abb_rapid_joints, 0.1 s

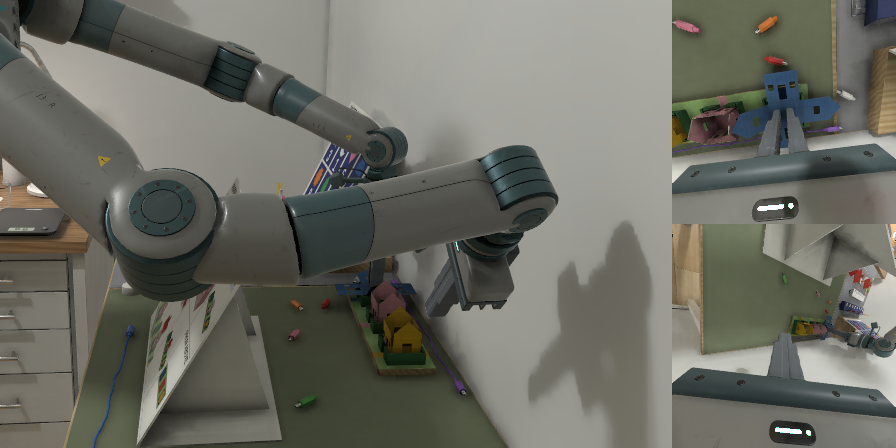R joints 52 38 -32 63 -90 98 -172, 691 -317 1021, -5 65 -76, -5 76 65, 0. L joints 70 23 -92 58 -101 72 -144, 731 204 854, 0 0 -100, 2 100 0, 11. Torso joints 850. Base. Camera 393 -1230 1412, 17 94 -29, 99 -16 5
T_ROB_R: MoveAbsJ [52.3,38.3,-32.2,63.1,-89.6,97.6,-171.6], vmax, fine, tool0;
T_ROB_R: g_MoveTo 0.0;
T_ROB_L: MoveAbsJ [69.9,22.5,-91.6,58.0,-101.4,72.1,-143.6], vmax, fine, tool0;
T_ROB_L: g_MoveTo 11.3;
Set_torso [849.6];
Set_base [0.0,0.0,0.0];

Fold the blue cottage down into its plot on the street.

T_ROB_L: MoveAbsJ [69.9,22.2,-91.6,57.5,-101.5,72.0,-143.9], vmax, fine, tool0;
Set_base [0.0,-0.1,0.0];
